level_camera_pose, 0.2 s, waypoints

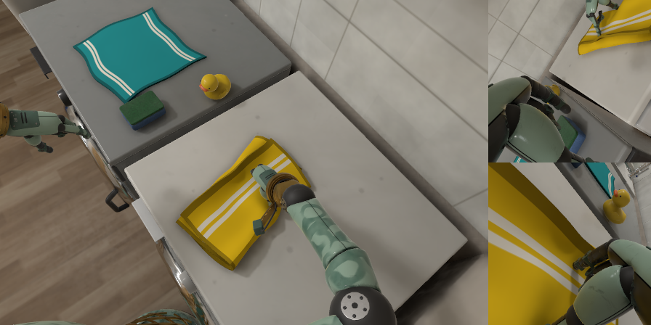R 82 689 269, 10 99 4, -46 1 89, 61, tips 13 -11 103, 12 89 104, 5 37 62. L -312 567 311, 10 99 14, -92 14 -36, 42, tips 13 -2 105, 12 -77 105, 6 -37 63. Camera 710, 5 90 44, 100 -6 0
R520672317510599504454501589061t500500500i500500500m500500500 L422642328510599514408514464042t500500500i500500500m500500500

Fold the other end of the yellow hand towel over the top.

R521673317510599504454501589059 L422642328510599514408514464043i500499500
